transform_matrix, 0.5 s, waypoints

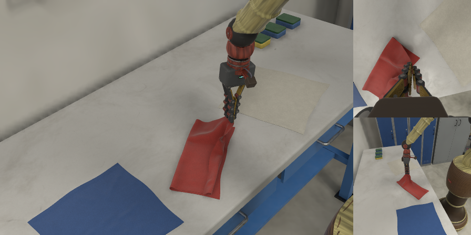R 625 -137 81, 4 10 -99, -35 -93 -11, 1. Camera -4 592 868, 60 -49 -63, -68 -73 -8
matrix: 0.935 -0.352 0.044 0.625 -0.355 -0.930 0.098 -0.137 0.006 -0.107 -0.994 0.081; gripper: 0.001

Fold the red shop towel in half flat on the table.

matrix: 0.938 -0.344 0.042 0.627 -0.347 -0.933 0.098 -0.133 0.005 -0.107 -0.994 0.092; gripper: 0.000
